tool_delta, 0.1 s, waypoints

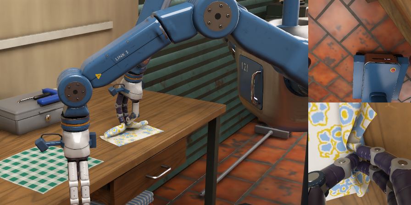R -86 522 1525, -16 97 18, -64 -24 73, 0, tips 0 -9 146, 12 4 147, -12 3 148. L -159 497 963, 0 100 0, -22 0 98, 126, tips 0 75 145, 12 -74 147, -12 -74 147. Camera 567, 0 29 96, 100 -1 0

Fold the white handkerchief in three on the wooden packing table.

R500498514500500500501t500510496i500493497m500490496 L500500500500500500500
